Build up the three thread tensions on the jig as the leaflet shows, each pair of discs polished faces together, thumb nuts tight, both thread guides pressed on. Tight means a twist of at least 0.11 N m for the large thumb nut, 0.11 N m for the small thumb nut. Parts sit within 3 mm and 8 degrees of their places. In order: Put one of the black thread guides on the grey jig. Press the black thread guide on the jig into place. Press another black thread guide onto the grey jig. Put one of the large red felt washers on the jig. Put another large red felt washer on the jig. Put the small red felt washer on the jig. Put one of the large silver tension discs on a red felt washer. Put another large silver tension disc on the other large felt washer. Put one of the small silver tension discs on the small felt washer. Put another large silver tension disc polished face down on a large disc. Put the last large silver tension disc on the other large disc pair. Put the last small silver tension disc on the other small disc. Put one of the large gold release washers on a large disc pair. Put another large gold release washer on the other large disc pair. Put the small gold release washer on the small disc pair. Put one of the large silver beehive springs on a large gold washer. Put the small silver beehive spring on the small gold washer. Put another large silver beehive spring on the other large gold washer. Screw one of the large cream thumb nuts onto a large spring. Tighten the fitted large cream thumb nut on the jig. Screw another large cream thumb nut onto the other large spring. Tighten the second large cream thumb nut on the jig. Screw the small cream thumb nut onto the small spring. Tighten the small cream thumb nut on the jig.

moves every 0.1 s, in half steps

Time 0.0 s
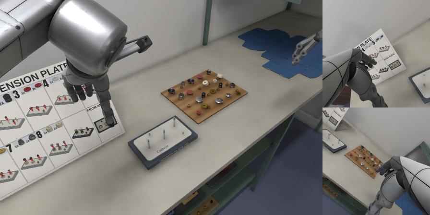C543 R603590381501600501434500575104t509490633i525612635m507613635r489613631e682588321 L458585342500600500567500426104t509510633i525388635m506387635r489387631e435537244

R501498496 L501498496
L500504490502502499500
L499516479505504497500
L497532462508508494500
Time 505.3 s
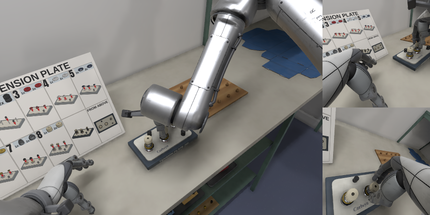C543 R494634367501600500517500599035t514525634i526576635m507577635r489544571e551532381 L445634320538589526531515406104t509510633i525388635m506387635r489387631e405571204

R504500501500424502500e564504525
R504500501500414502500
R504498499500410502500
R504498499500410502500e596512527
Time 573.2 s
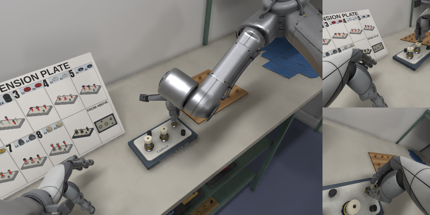C543 R503633381501600500514500599013t516535634i526564636m507564635r489546562e574554393 L445634320537589526531515406104t509510633i525388635m506387635r489387631e405571204

Rt499495500i500507500m500506500r500499501
Rt499494500i500510499m500508500r500498505
Ri499507500r500498507
Rr500499506
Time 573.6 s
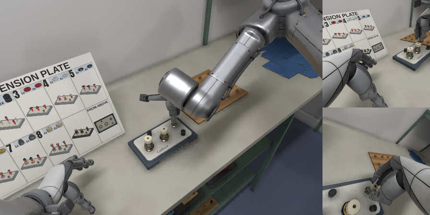C543 R503633381501600500515500599027t515529634i526573635m507572635r489544566e574554393 L445634320537589526531515406104t509510633i525388635m506387635r489387631e405571204

Rr500500504
hold
R502498499500486500500r500500502
R502500499500466500500
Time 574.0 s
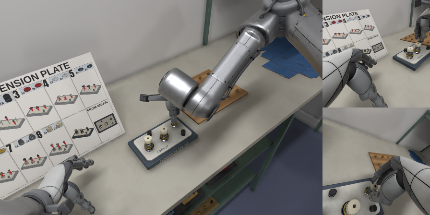C543 R503633381501600500514500599028t515528634i525573636m507573635r489544570e575554393 L445634320538589526531515406104t509510633i525388635m506387635r489387631e405571204

R504500501500444500500e550498504
R504500501500426500500
R504498501500416502500
R504498499500412502500e594496495
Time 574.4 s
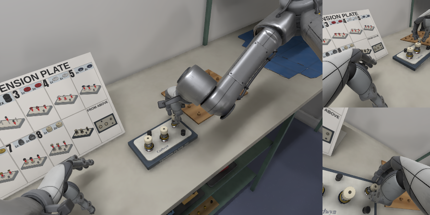C543 R503633381502600501464500593028t515528634i525573636m507573635r489544571e588554394 L445634320538589526531515406104t509510633i525388635m506387635r489387631e405571204

R504498499500410502500
R502498499500410502500
R502498499498412501500e567484487
R502498499498412501500
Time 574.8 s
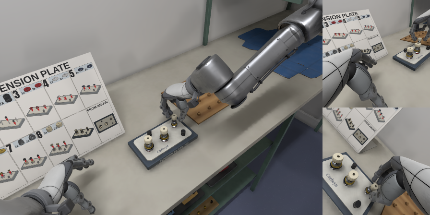C543 R503633381502600502420500560028t515528634i525573636m507573635r489544571e604551392 L445634320537589526531515406104t509510633i525388635m506387635r489387631e405571204

R502498499498410501500
R500498498498410501500e495442486
R498496500497428503500
R498494500499454504500
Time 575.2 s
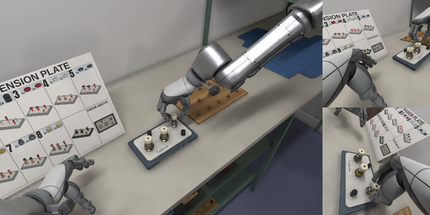C543 R503634381501600501400501497028t515528634i525573636m507573635r489544571e605541389 L446634320537589526531515406104t509510633i525388635m506387635r489387631e405572204

R500496498500468502500e453438489
R502496499500472500500e438428483
R501496502500474500500e438438483
R500498500500474498500
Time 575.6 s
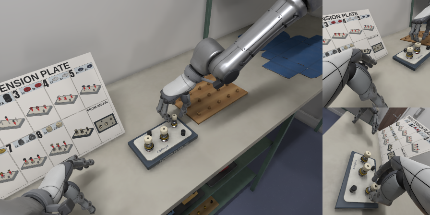C543 R503633381499600501403499475028t515528634i525573636m507573635r489544571e597529386 L446634320537589526531515406104t509510633i525388635m506387635r489387631e405571204

R499498498502464499500
R503500495500446498500
R507500497499432498500e503584530
R505498497498422500500
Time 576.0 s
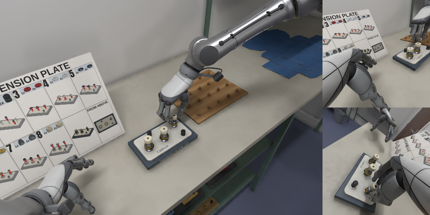C543 R503634381499600502417500444028t515528634i525573636m507573635r489544571e598540390 L446634320537589526531515406104t509510633i525388635m506387635r489387631e405571204

R501498496498414500500
R501498496499412498500e435550515
R500498498500412498500
R500498498500410498500e417530505
